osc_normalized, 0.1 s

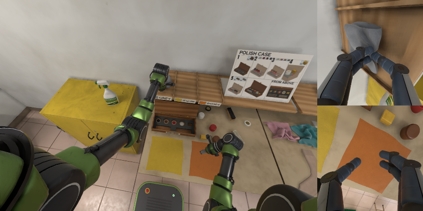R 421 -277 942, 26 0 -97, 48 -87 13, 37, tips 0 -28 145, 12 27 146, -12 27 147. L 773 76 1162, 71 0 -71, -71 0 -71, 0, tips 0 10 146, 12 -1 147, -12 -3 147. Base. Camera 108 10 1811, 59 9 -80, 14 -99 0

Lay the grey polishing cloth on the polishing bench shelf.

[0.000, 0.000, 0.000, 0.000, 0.000, 0.000, 0.41, 0.000, 0.000, 0.000, 0.000, 0.000, 0.000, 0.000, 0.000, 0.000, 0.000, 0.000, 0.000, 0.000, 0.000, 0.000, 0.99, 0.000, 0.000, 0.000, 0.000, 0.000, 0.000, 0.000, 0.000, 0.000, 0.000, 0.000, 0.000]
